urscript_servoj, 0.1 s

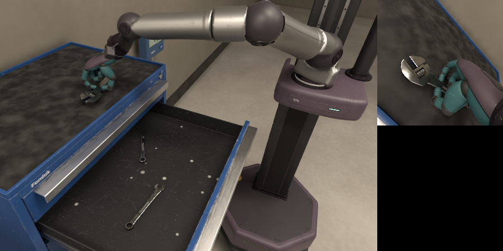R joints 32 68 -65 60 66 44 -13, 418 -620 202, 0 0 -100, 26 -97 0, 6, tips 21 33 106, 22 62 107, 6 45 63, -10 43 56, -22 42 51. Torso joints 680. Camera 1016 -75 659, -74 -29 -61, -40 92 5
servoj([0.5505, 1.1899, -1.1272, 1.0508, 1.1562, 0.7738, -0.2244])
rq_move(240)
set_thumb([0.021, 0.033, 0.106])
set_index([0.022, 0.062, 0.107])
set_middle([0.006, 0.045, 0.063])
set_ring([-0.010, 0.043, 0.056])
set_little([-0.022, 0.042, 0.051])
set_torso([0.680])

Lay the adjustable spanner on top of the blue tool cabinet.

servoj([0.5178, 1.2566, -1.2477, 1.0621, 1.2994, 0.8243, -0.2631])
rq_move(255)
set_thumb([0.022, 0.039, 0.103])
set_index([0.021, 0.056, 0.105])
